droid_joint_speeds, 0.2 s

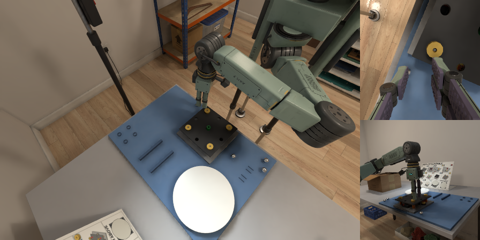R joints -45 97 69 132 70 100 157, 533 -121 110, 0 0 -100, 92 39 0, 33. Torso joints 555. Base. Camera 894 138 666, -34 -40 -85, -71 70 -4

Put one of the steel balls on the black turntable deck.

[0.37, -0.03, 0.31, 0.07, 0.24, -0.23, -0.36, 0.73, 0.000, 0.000, 0.000, 0.00]
